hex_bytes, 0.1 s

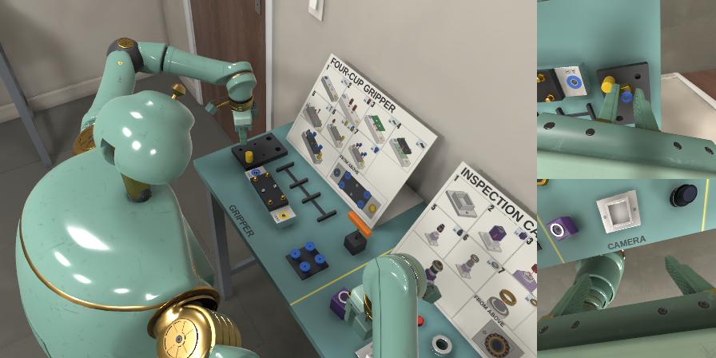R 184 832 372, -1 100 0, 50 0 -87, 110. L -75 942 1041, 0 100 1, -14 -1 99, 22. Base. Camera 1828, 0 73 68, 100 0 0

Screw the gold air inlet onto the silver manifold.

8008008008008008000008017AA8047FB7F5562FFF800800800
